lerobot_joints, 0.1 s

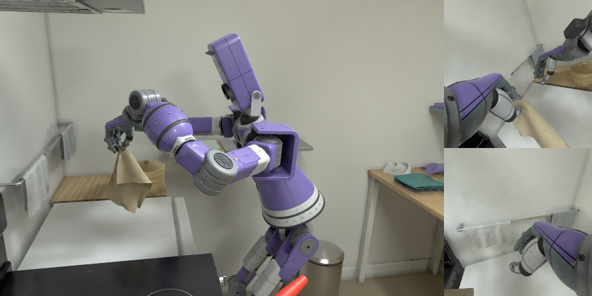R joints 105 25 -61 113 35 -100 110, 570 -4 329, 41 44 -80, 83 -54 13, 26, tips 15 26 124, 21 67 125, 4 67 125, -13 68 122. L joints 116 54 -58 100 95 -75 17, 527 151 378, 4 -24 -97, -81 55 -18, 0, tips 15 -44 121, 21 -57 125, 4 -55 124, -13 -53 122. Torso joints 449. Base. Camera 380 1310 724, -15 -95 -29, -99 15 2
{"right_j1.pos": 105.1, "right_j2.pos": 24.7, "right_j3.pos": -60.9, "right_j4.pos": 112.6, "right_j5.pos": 35.1, "right_j6.pos": -100.2, "right_j7.pos": 109.8, "right_grip.pos": 28, "right_thumb_x.pos": 14.7, "right_thumb_y.pos": 25.9, "right_thumb_z.pos": 124.3, "right_index_x.pos": 21.3, "right_index_y.pos": 67.4, "right_index_z.pos": 125.4, "right_middle_x.pos": 4.0, "right_middle_y.pos": 67.4, "right_middle_z.pos": 125.0, "right_ring_x.pos": -12.8, "right_ring_y.pos": 67.9, "right_ring_z.pos": 121.6, "left_j1.pos": 116.2, "left_j2.pos": 53.8, "left_j3.pos": -58.2, "left_j4.pos": 100.0, "left_j5.pos": 95.1, "left_j6.pos": -74.8, "left_j7.pos": 16.8, "left_grip.pos": 0, "left_thumb_x.pos": 15.3, "left_thumb_y.pos": -44.3, "left_thumb_z.pos": 121.5, "left_index_x.pos": 21.3, "left_index_y.pos": -57.1, "left_index_z.pos": 125.3, "left_middle_x.pos": 4.1, "left_middle_y.pos": -55.3, "left_middle_z.pos": 123.6, "left_ring_x.pos": -13.0, "left_ring_y.pos": -52.9, "left_ring_z.pos": 122.0, "t1.pos": 448.7, "forward.pos": 0.0, "left.pos": 0.0, "turn_left.pos": 0.0}

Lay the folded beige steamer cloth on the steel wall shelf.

{"right_j1.pos": 103.8, "right_j2.pos": 28.3, "right_j3.pos": -58.4, "right_j4.pos": 115.2, "right_j5.pos": 36.8, "right_j6.pos": -97.2, "right_j7.pos": 108.2, "right_grip.pos": 32, "right_thumb_x.pos": 14.8, "right_thumb_y.pos": 22.9, "right_thumb_z.pos": 124.3, "right_index_x.pos": 21.3, "right_index_y.pos": 70.3, "right_index_z.pos": 125.4, "right_middle_x.pos": 4.0, "right_middle_y.pos": 70.4, "right_middle_z.pos": 125.0, "right_ring_x.pos": -12.8, "right_ring_y.pos": 70.9, "right_ring_z.pos": 121.6, "left_j1.pos": 116.1, "left_j2.pos": 53.7, "left_j3.pos": -58.1, "left_j4.pos": 99.9, "left_j5.pos": 95.3, "left_j6.pos": -74.8, "left_j7.pos": 16.5, "left_grip.pos": 0, "left_thumb_x.pos": 16.5, "left_thumb_y.pos": -52.3, "left_thumb_z.pos": 118.6, "left_index_x.pos": 20.5, "left_index_y.pos": -47.9, "left_index_z.pos": 121.9, "left_middle_x.pos": 4.3, "left_middle_y.pos": -54.2, "left_middle_z.pos": 122.7, "left_ring_x.pos": -13.0, "left_ring_y.pos": -52.9, "left_ring_z.pos": 122.0, "t1.pos": 448.7, "forward.pos": 0.0, "left.pos": -0.3, "turn_left.pos": 0.0}
